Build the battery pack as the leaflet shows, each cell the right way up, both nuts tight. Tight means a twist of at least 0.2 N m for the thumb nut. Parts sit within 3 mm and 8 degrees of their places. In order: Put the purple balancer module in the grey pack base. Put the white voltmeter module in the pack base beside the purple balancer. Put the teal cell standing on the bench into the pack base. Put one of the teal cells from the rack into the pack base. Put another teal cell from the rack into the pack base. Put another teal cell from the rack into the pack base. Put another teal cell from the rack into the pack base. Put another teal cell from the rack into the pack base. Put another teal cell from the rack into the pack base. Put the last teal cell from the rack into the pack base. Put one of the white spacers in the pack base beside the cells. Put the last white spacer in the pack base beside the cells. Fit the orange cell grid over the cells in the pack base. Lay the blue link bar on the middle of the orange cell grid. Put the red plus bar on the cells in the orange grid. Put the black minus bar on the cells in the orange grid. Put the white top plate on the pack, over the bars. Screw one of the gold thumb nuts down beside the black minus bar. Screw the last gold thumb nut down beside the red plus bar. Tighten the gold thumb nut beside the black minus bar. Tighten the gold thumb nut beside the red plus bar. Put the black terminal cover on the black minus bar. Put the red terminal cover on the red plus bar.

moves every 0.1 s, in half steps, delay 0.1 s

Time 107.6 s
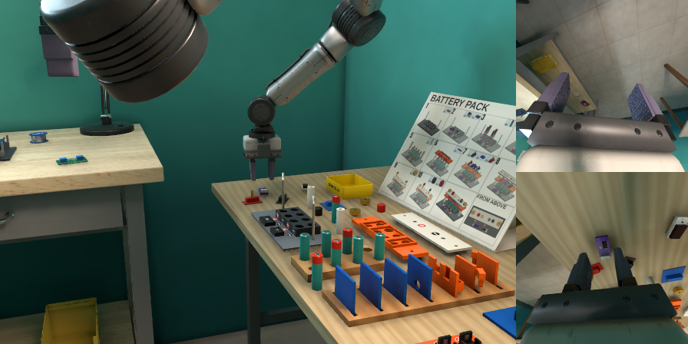C516 R503600596508600497599493510037e559498585 L443516428501600504478504402094e474500360

R500508502
R500504500
hold
hold
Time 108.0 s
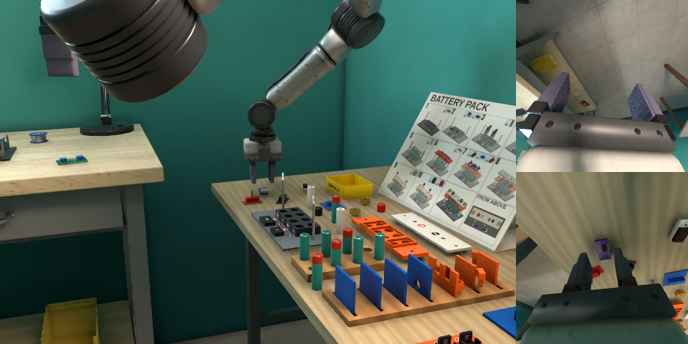C516 R503602596507600497599493510037e559499584 L443516428501600504478504402094e474500360

hold
R500512500500498500500
R502524498
R501528496
R500524498500500500474
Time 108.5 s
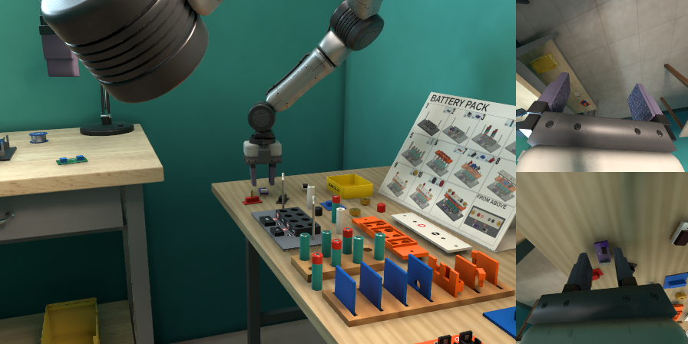C516 R504605596507600497599493510037e558501582 L443516428501600504478504402094e474500360

R500518500
R502512500
hold
R500502500
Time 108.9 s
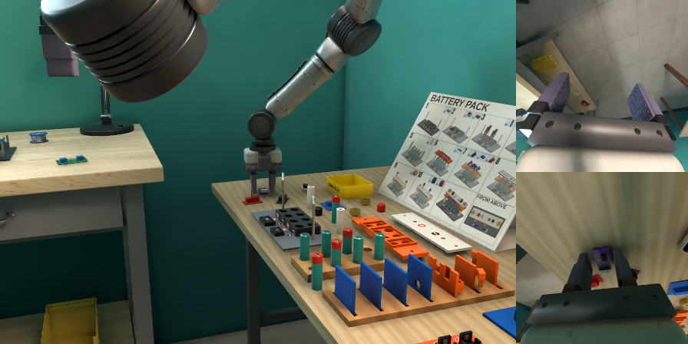C516 R504608596507600497599493510037e556504580 L443516428501600504478504402094e474500360

hold
hold
R500500500
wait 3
R500486500
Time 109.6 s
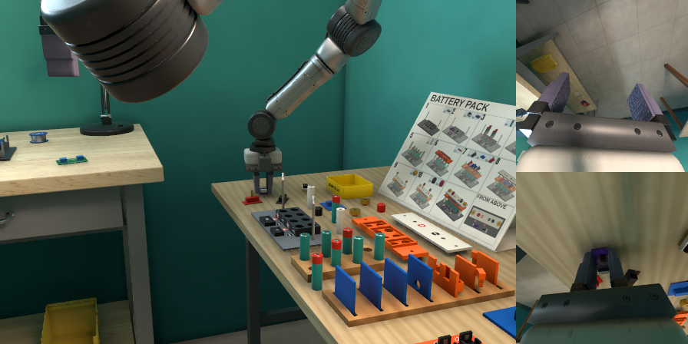C516 R504609596507600497599493510021e556504580 L443516428501600504478504402094e474500360

R500470500500502500500
R501444496500510498500
R500426488500520500500
R501426474500540500500
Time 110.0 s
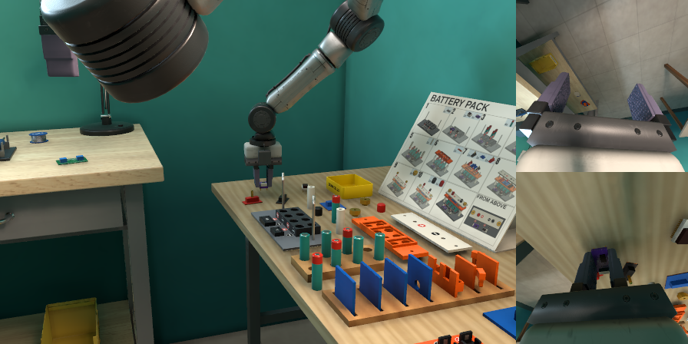C516 R504602595508600497599492507021e559500583 L443516428501600504478504402094e474500360

R504440460500562500500
R503458445498576500500
R501472441498580500500
R501482441500582500500
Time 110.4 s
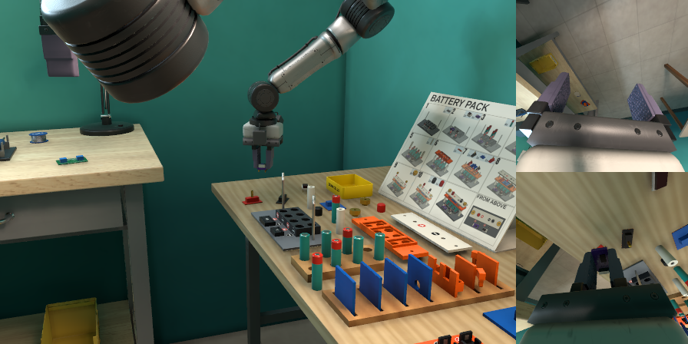C516 R506589586506600495594493467021e566493588 L443516428501600504478504402094e474500360

R501488441500584500500
R503490442498584500500
R503490442498584500500
R503488442500584500500
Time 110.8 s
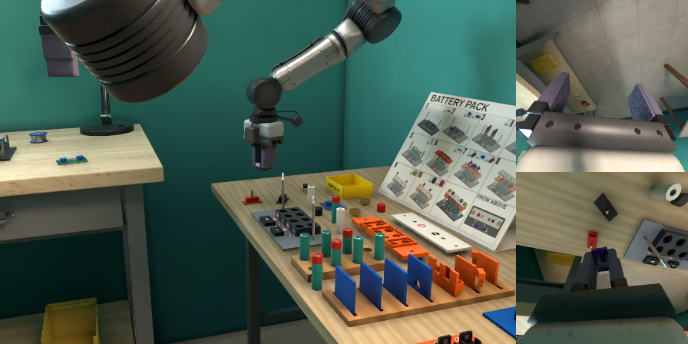C516 R506586570501600492558493419021e569497585 L443516428501600504478504402094e474500360

R502488439500584500500
R502488439500584500500
R502490439500584500500
R502490439500584500500
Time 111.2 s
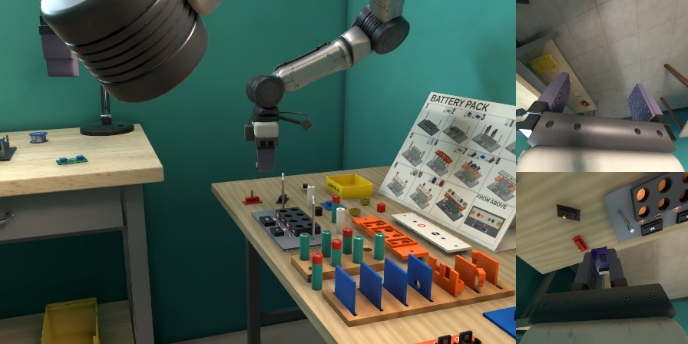C516 R505583554496600493500493400021e573504579 L443516428501600504478504402094e474500360

R499490441500584500500
R501490441500584500500
R501492441500584500500
R501508441500582500500
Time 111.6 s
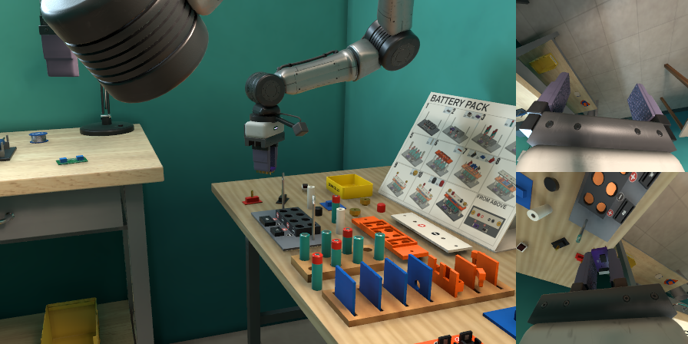C516 R503581542493600496449493414021e577513569 L443516428501600504478504402094e474500360

R501530445500576500500
R501558453500562500500e504542427
R500576467500546500500
R499574485500526500500
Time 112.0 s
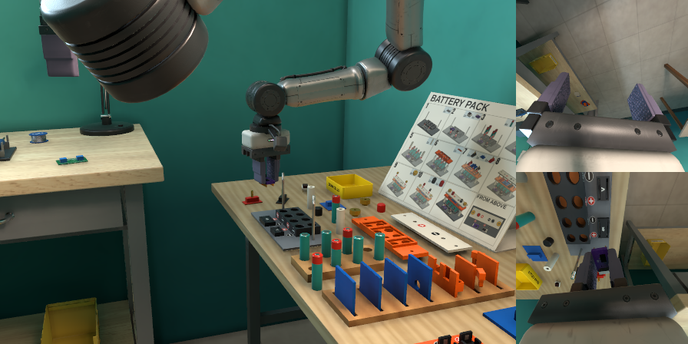C516 R500587529492600500408493461021e579523553 L443516428501600503478504402094e474500360

R499562494500512500500
R498542500
R500524500
R500512500
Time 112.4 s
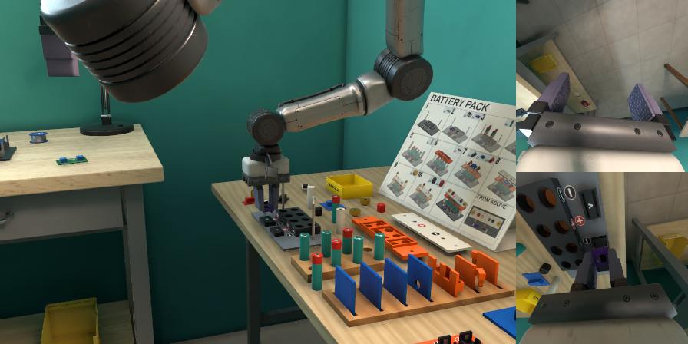C516 R499600527492600501404493473021e577527546 L443516428501600504478504402094e474500360

R500508500
R500504500
hold
hold
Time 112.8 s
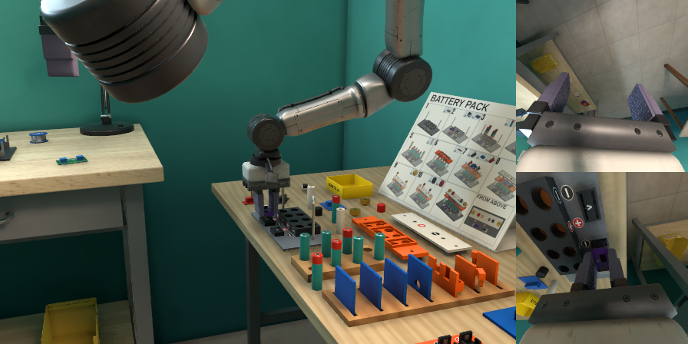C516 R499602527492600501404493473021e577527545 L443516428501600504478504402094e474500360

R502502498
R502508498
R503510496
R500510498
R500510500
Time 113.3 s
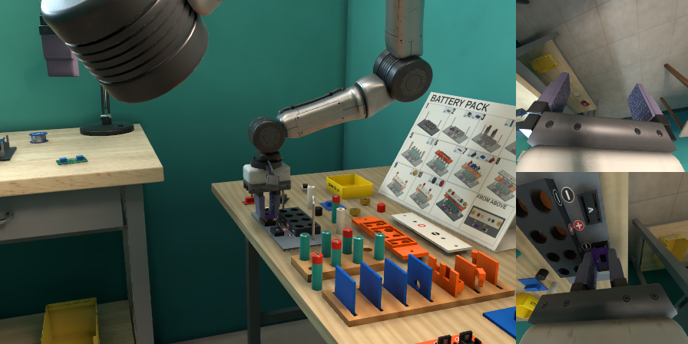C516 R500604527492600501404493473021e577528545 L443516428501600504478504402094e474500360

R500512500
R500514500
R500518498
R502518498
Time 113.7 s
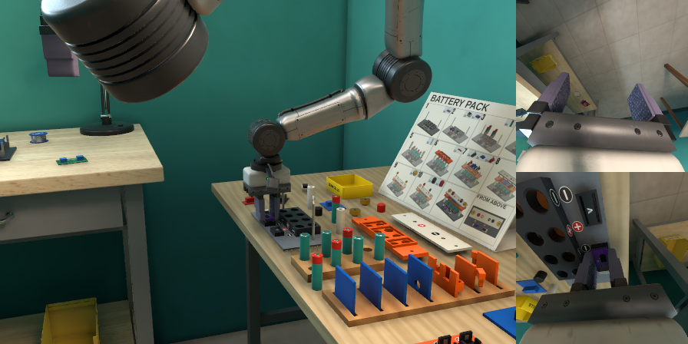C516 R499606527492600501404493473021e576528544 L443516428501600504478504403094e474500360

hold
hold
R500508498500500500514
R500502498500500500507
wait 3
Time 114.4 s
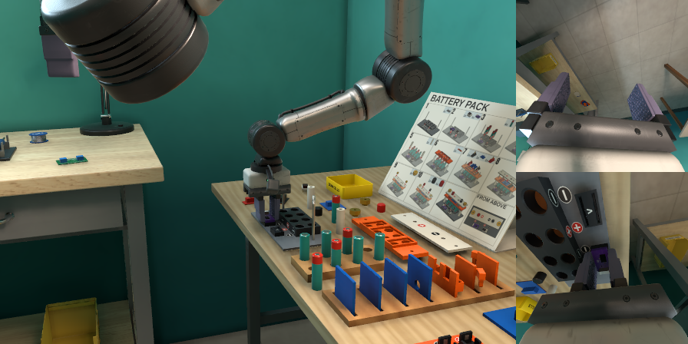C516 R499606527492600502404493473021e576528544 L443516428501600504478504402094e474500360

hold
hold
hold
hold
R500488500
